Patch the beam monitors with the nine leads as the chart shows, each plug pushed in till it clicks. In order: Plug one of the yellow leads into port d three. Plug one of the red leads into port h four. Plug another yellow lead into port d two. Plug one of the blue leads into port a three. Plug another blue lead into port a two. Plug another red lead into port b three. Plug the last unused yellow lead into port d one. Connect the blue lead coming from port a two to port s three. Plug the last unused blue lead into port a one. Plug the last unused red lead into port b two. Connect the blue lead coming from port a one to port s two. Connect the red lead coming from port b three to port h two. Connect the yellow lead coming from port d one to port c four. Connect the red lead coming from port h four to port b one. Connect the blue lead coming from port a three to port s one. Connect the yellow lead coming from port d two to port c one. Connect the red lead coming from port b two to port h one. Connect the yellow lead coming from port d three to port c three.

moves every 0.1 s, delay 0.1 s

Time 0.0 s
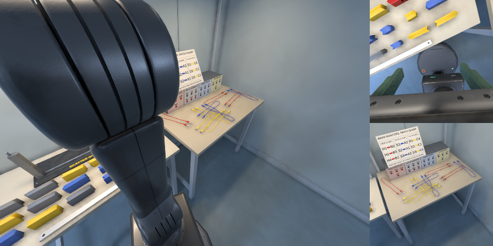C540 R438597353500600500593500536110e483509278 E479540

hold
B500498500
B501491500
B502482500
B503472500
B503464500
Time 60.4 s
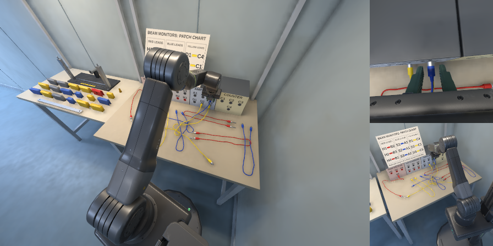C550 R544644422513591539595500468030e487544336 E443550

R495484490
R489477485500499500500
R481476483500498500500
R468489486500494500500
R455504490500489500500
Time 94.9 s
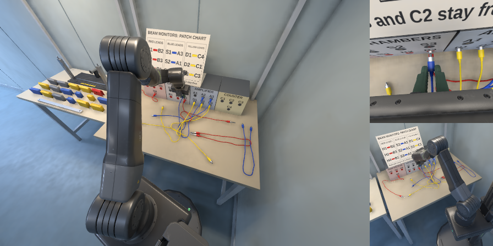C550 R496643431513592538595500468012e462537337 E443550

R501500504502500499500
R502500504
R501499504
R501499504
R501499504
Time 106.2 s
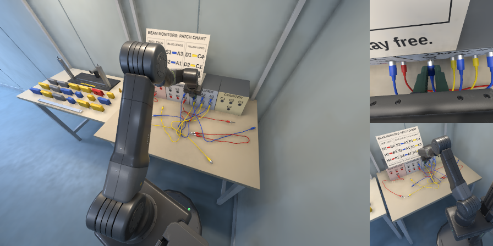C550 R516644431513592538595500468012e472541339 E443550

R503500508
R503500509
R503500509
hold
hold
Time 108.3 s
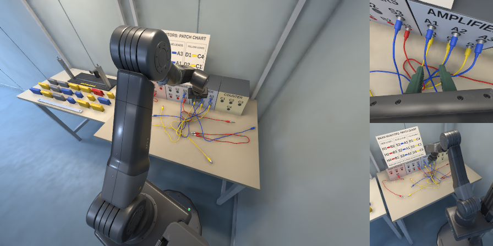C550 R518638408493592539599500517030e478529324 E443550

R505509469500469500500
R505510468500470500500
R505510468500470500500
R505509468500470500500
R506509468500470500500
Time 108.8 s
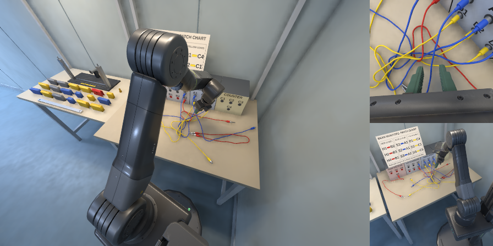C550 R521644391473592530574500568030e487530321 E443550

R506509467500469500500
R506510467500470500500
R505511469499471500500
R503513471499473500500
R500516476500478500500
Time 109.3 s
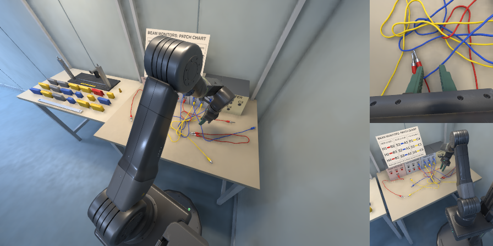C550 R524650374461591511527500596030e494534321 E443550

R498518481500484500500
R496516489500491500500
R495512495500496500500
R496506499
hold
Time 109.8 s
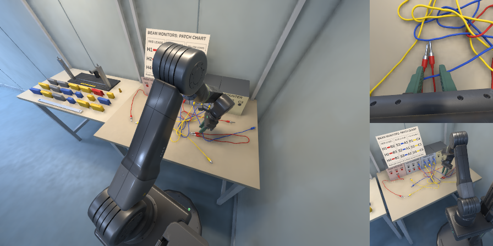C550 R523657369459591505511500599030e497537323 E443550

R499500500
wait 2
R499499499
R497502500500500499488
R494509503
R493514504
R496515502
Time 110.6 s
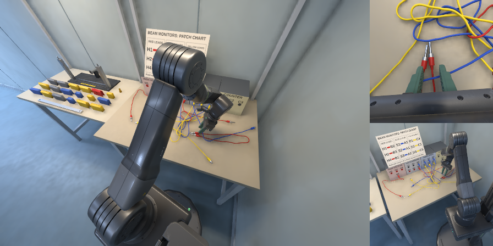C550 R522660370460592504511500599025e496539326 E443550

R498511500
R499504499500500500500
hold
hold
hold
hold
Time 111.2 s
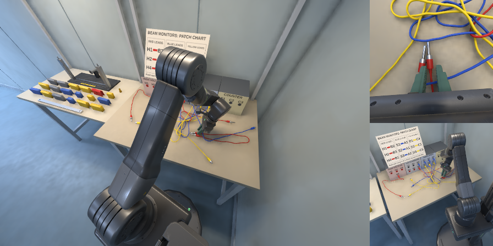C550 R521664370460592504511500599018e497540327 E443550

hold
R499501499
R499503499
R499504499
R499503497
R498503495
R498505496
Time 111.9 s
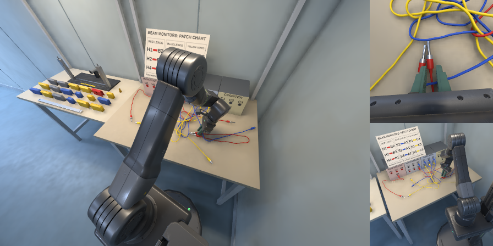C550 R521665370460592504511500599017e498541327 E443550

R497507498
R499500500
hold
hold
hold
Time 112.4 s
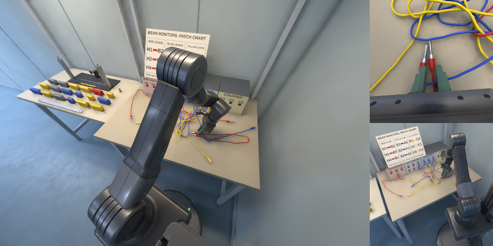C550 R521665369460591504511500599018e498541327 E443550

hold
hold
R499499500500500501500
R499499500501500506500
R500498501502500511500
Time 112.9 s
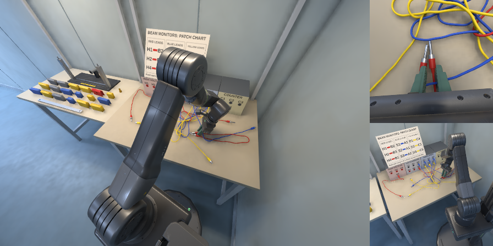C550 R521665369458591504510500599018e499542327 E443550

R501498501502500514500
R501499501502500516500
R500500500502500515500
R501501499502500514500
R501502500501500510500
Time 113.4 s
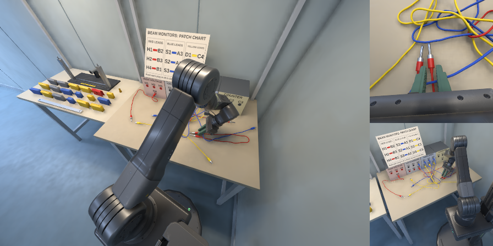C550 R522665370436576507510500599018e509552328 E443550

R501502500
R500502500
R501503499500500500512
hold
hold
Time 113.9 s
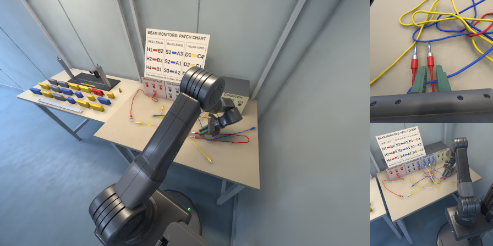C550 R523666370431572507510500599018e512555329 E443550

hold
hold
R499500499
R499500497
R499499496
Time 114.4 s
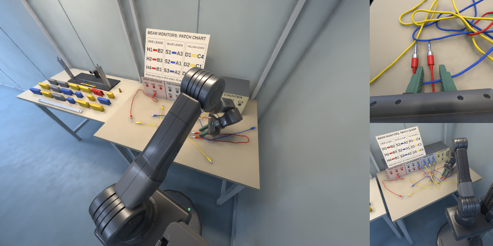C550 R523667369431572507510500599030e512555328 E443550

R499499496
R499500497
hold
hold
hold
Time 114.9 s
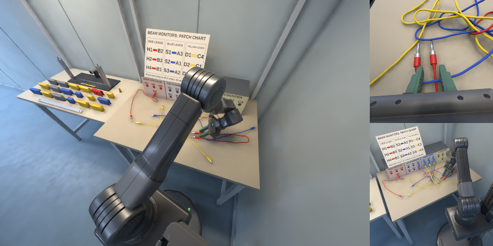C550 R523667368431572507510500599030e512554328 E443550

hold
R498499500
hold
hold
hold
